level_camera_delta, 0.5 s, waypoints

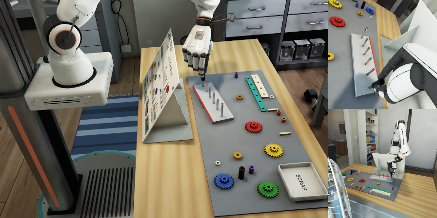R 115 743 1165, 1 100 2, -39 2 -92, 3, tips 21 48 176, 23 83 178, 9 62 96, -14 59 86, -30 57 77. Base. Camera 842, -5 63 78, 100 7 0

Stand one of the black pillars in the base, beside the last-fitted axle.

R500512500500500500497t501506499i501494498m500501497r500501497l500501499 B500500500
